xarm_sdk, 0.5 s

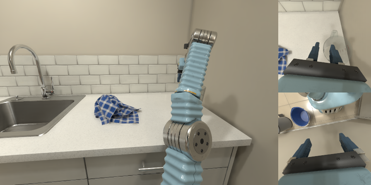R 313 -138 941, 0 0 -100, 0 100 0, 94. L 257 667 1093, 11 69 -72, 97 -23 -7, 36. Camera -20 94 1204, 9 95 -29, 100 -9 0
right.set_servo_cartesian([313.1, -138.1, 941.3, -179.9, -0.1, -180.0])
right.set_gripper_position(850)
left.set_servo_cartesian([257.3, 667.2, 1092.6, -174.3, -43.9, 72.6])
left.set_gripper_position(329)

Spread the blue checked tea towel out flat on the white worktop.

right.set_servo_cartesian([313.0, -138.1, 941.3, -180.0, -0.1, -180.0])
left.set_servo_cartesian([187.6, 637.1, 1097.4, -187.7, -42.8, 88.1])
left.set_gripper_position(365)
